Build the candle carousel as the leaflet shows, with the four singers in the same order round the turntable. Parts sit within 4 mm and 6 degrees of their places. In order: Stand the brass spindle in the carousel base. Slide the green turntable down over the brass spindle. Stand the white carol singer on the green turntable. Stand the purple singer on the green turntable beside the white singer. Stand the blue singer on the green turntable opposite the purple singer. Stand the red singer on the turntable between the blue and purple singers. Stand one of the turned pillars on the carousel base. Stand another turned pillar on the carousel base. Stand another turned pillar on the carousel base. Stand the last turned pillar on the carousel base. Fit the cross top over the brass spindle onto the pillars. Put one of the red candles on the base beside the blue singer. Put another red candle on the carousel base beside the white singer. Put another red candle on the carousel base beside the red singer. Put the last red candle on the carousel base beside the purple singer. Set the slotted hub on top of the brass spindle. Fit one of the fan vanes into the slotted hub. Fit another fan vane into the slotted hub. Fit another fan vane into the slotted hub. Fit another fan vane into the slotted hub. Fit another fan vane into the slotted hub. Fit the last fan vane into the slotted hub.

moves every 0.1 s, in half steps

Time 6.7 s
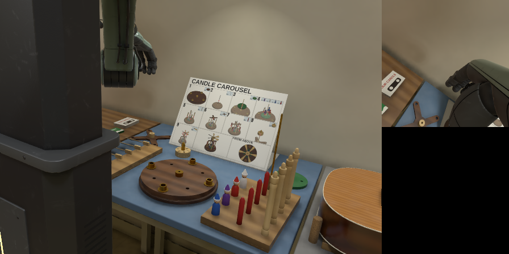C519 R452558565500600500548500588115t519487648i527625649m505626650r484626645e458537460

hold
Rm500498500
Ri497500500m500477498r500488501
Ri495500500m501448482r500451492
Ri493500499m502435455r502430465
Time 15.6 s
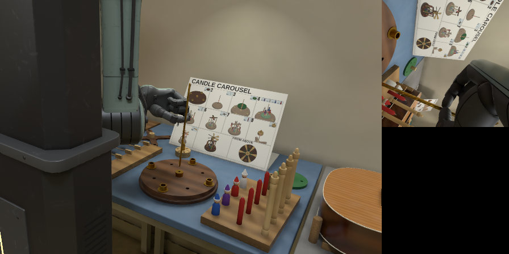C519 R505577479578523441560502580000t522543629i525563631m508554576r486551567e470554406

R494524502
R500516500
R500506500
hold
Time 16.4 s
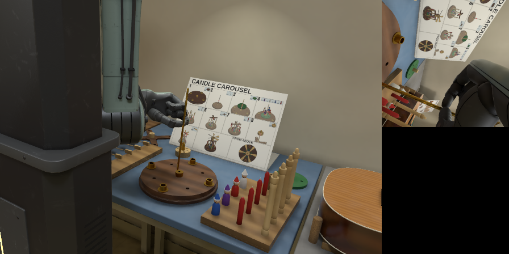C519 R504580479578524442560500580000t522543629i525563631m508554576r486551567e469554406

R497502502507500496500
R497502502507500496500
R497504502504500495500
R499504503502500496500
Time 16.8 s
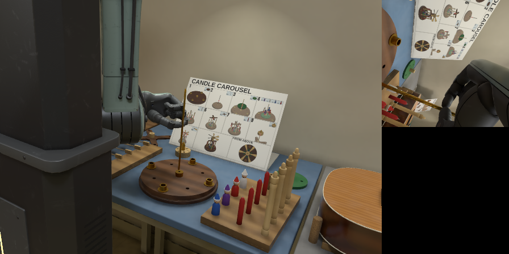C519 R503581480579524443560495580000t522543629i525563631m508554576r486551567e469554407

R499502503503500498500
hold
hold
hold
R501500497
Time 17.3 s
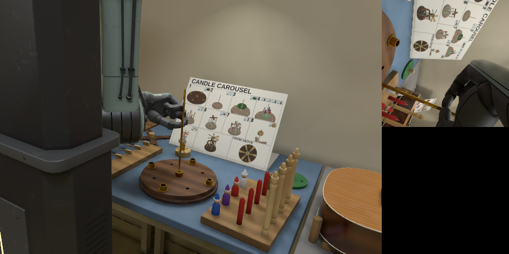C519 R503581480579524443560493580000t522543629i525563631m508554576r486551567e469554407

R502502496
R502506496
R501508497
R500510500
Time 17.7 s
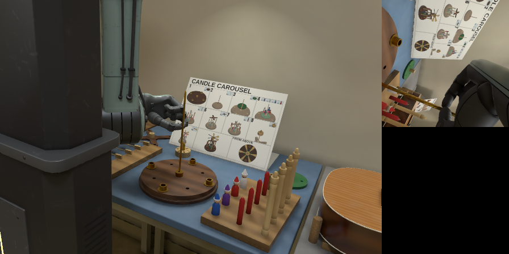C519 R504582479579524443560493580000t522543629i525563631m508554576r486551567e469554407

R500510500
R500510500
R500510500
R500510500
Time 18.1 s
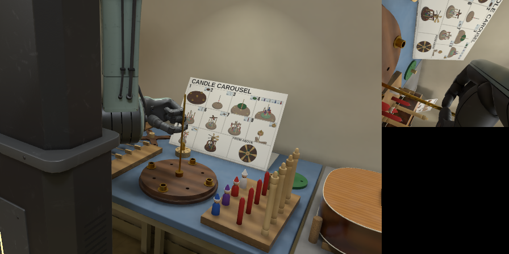C519 R504585479579524443560493580000t522543629i525563631m508554576r486551567e469554407

R500510500
R500510500
R500508500
R497510499
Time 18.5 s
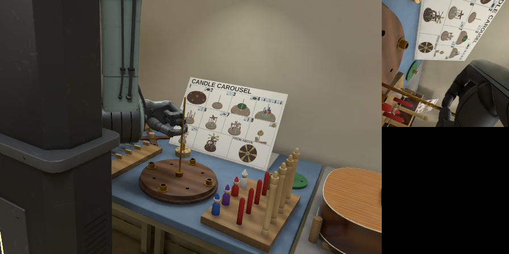C519 R504587479579524443560493580000t522543629i525563631m508554576r486551567e469554407

R497512499
R500510500
R500510500
R500508500
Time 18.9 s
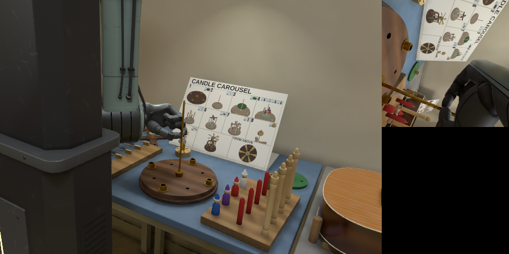C519 R503590479579524443560493580000t522543629i525563631m508554576r486551567e469554408

hold
hold
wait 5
Rt501506497i500496498m500500499r500501500
Rt501505499i500499502
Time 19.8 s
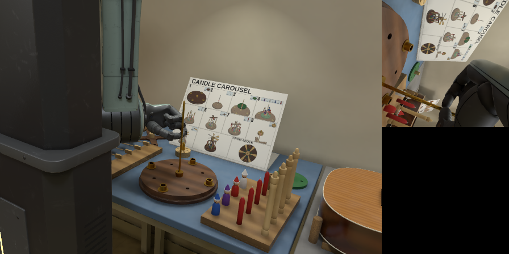C519 R503590479579524443560493580000t522543629i525563631m508554576r486551567e469554408

Rt502498508i497514514m500500502r500500501
Rt499472520i494538520m500500505r500498504
Rt499452520i495555514m500501509r500497508
Rt496454510i498543504m500499511r500498507
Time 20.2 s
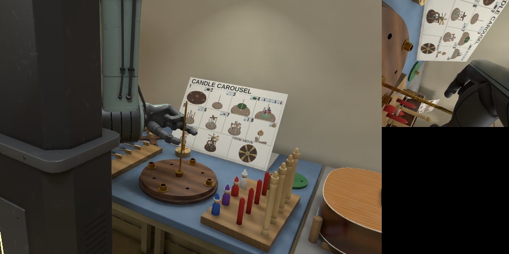C519 R503590479579524443560493580053t522509651i519609652m508554582r486549573e469554408

Rt499470500m500499509r500499507
Rt498485497i500509498r500499506
Rt499492498
Ri500503499r500500502
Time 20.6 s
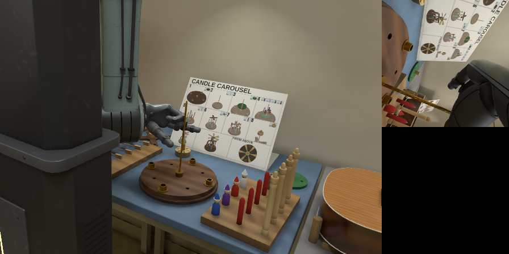C519 R503590479579524443560493580081t520488648i519623649m508553589r486548580e469554408

R495498503t500505501i500497501
R484496512t500510501i500494501
R472494523t500512501i500491501
R463494528t500511500i500490500
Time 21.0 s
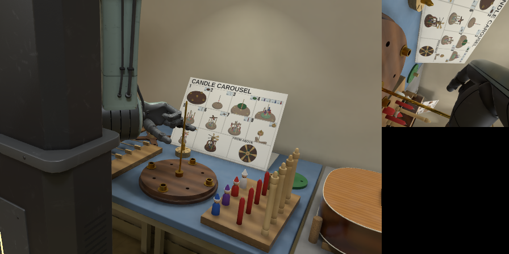C519 R499589483579524443560493580066t520498649i519615650m508553590r486548580e467554411

R468494532501502502500t500511500i500490500
R490492537509508506500t500511500i500490500
R521490544520516513500t500511500i500490500
R557490552533524522500t500511500i500490500
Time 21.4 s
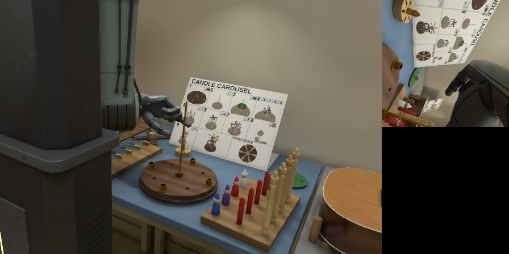C519 R499588491571535440567489573046t520512649i520602650m508553589r486548580e464553420

R584490551543528527500t500510500i500490500
R604486536549528528500t500509500i500489500
R612486519550524527500t500509500i500489500
R611488503548520524500t500509500i500494500
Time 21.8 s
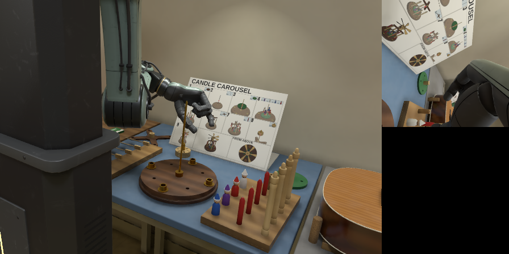C519 R521586499547570446584483552028t520523649i520589650m508553589r486548580e469552426

R607492493546518523500t500503500i500494500
R605496490544516521500t500503500i500496500
R603500487543514520500t500501499i500496499
R601506483544514517500t500500499i500498500
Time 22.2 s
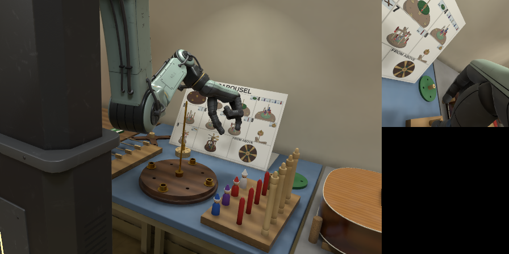C519 R543587499527591468593485534022t520527649i520584650m508553590r486548580e475552422

R601516483544516517500i500499500
R602526485544516517500t500503500i501496500m500500499r500500499
R606534487545518514500t500508499i501492498m500499496r500500496
R610540490546520513500
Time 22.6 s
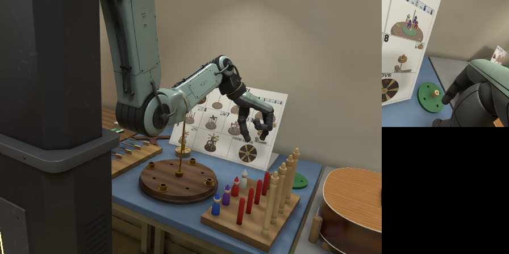C519 R566593497511599498598489516015t520531648i521578649m508552587r486548577e481552419

R611546491548520512500t500499500i499503500m499500502r500500501
R612548490550520508500t500496501m499500503
R602550492545520504500
R586552493542518502500
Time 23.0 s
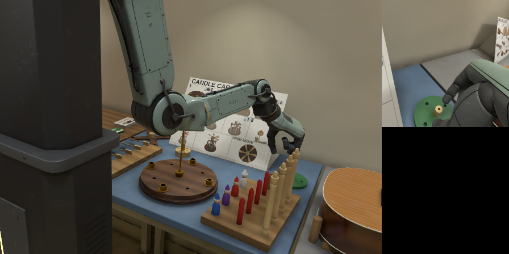C519 R587602497505596527600494500019t520529648i520582650m508552589r486548579e489551420

R564548497533514500500
R546544497522512498500
R525540498512508497500
R506536498
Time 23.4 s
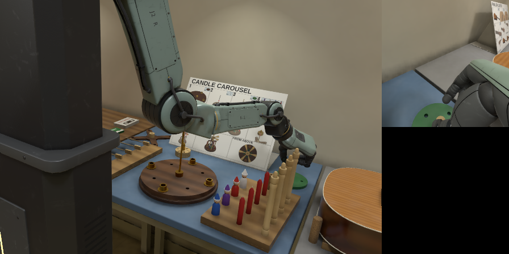C519 R599612498508589544599496491020t520529648i520583650m508552589r486548579e494550421

R500522500
R498508501
hold
hold
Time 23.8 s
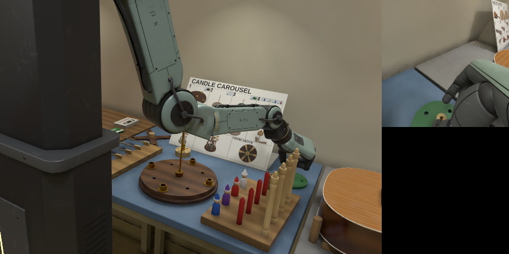C519 R598614498509589544599495490020t520529648i520583650m508552589r486548579e495550421

R498512497502500499500
R498524497
R498530497
R502528499500498500500
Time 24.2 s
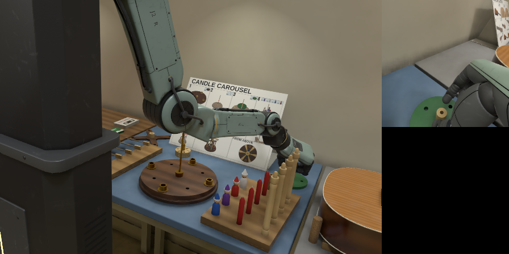C519 R598619497509589545599495491020t520529648i520583650m508552589r486548579e495550421

R499524498
R499518498t500502500
R498510501t500505500i500497500
R500504500
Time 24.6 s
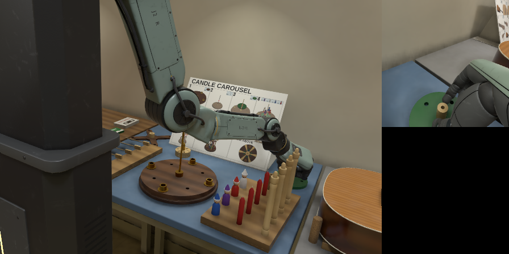C519 R598622497509589545599495491016t520531648i520582650m508552589r486548579e496549422

Rt499504500i500496500
Rt499504500i500496500
Rt500503500
Rt500504500i500496500
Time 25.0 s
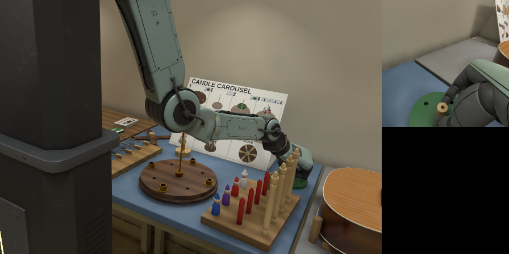C519 R598623497509589545599495491010t519536648i520578650m508552589r486548579e496549422

Rt500503500i500496500
Rt500504500i500496500
Rt500504500i500496500
Rt500504500i500496500
R500498500t500501500i500498500
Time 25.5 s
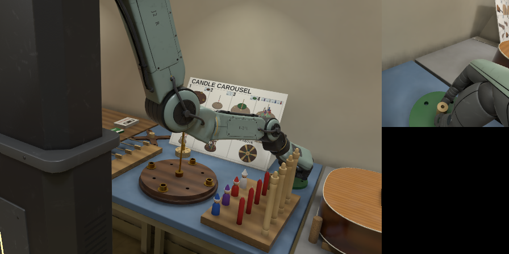C519 R598623497509589545599495491005t519539649i521574650m508552589r486548579e496549422

R500496500t501506498i501494498m500500499r500500499
R500490500t501511496i502490496m501500496r500500496
R500484500t501513496i502488496
R496474500m500500496r500500496
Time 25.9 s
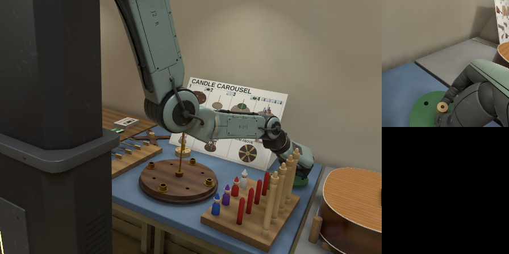C519 R598621497509589545599495491003t519540648i521573650m508552586r486549576e495549421

R489464502m500500496r500500497
R472448501t502512497m500500496r500500497
R452434502m500500496r500501497
R436426503
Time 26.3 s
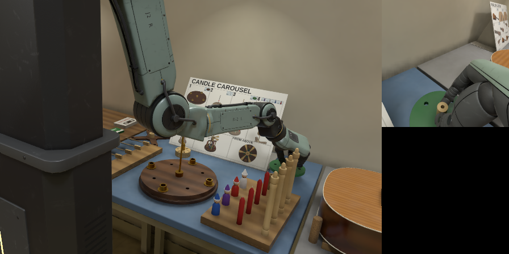C519 R592610497509589545599495491003t519540648i521573650m508552581r486549573e489552418

R426422502m500500496r500501497
R419420504
R416418506501500502500m500501497r500501497
R413420508
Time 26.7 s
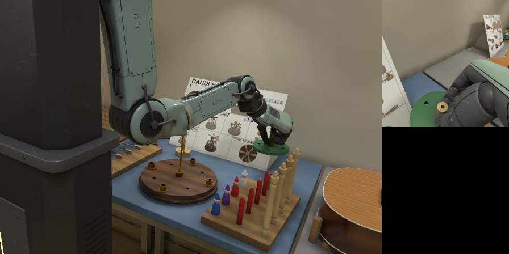C519 R574592498509589545599494490003t519541648i521573650m508553578r486550569e477554411

R410422508
R413428505m500501499r500501499
R421434503
R436444503
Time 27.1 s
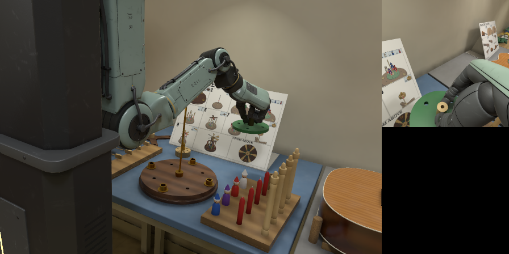C519 R555575499510589545599494490004t519541648i521573650m508554576r486551568e471554405

R447454503498500501500
R462466503
R472476501
R486488500
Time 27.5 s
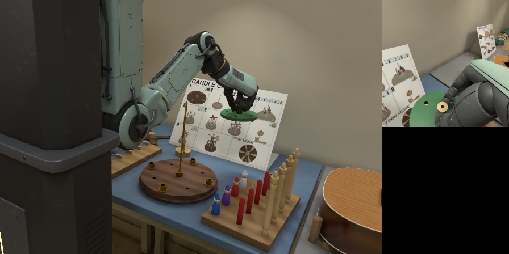C519 R546567499510589544599494490004t519541648i521573650m508554576r486551568e470554404

R496496500501500502500
hold
hold
hold
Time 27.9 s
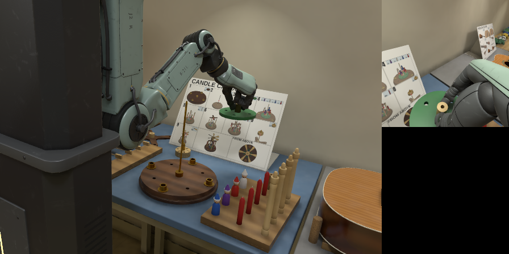C519 R546567499509589545599495490004t519541648i521573650m508554576r486551568e470554404

B494500500
B483500500
B470500500
B460500500
